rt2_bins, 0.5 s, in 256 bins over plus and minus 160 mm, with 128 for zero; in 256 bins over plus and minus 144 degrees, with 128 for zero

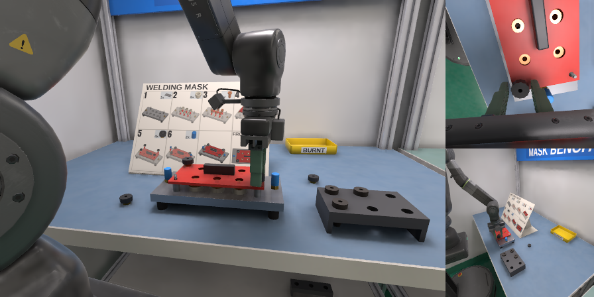R 415 -157 85, 0 0 -100, 100 -2 0, 35. Base. Camera -9 -212 265, 92 28 -28, 28 -96 -2

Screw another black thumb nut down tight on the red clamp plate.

0 128 128 128 128 128 170 255 128 128 128
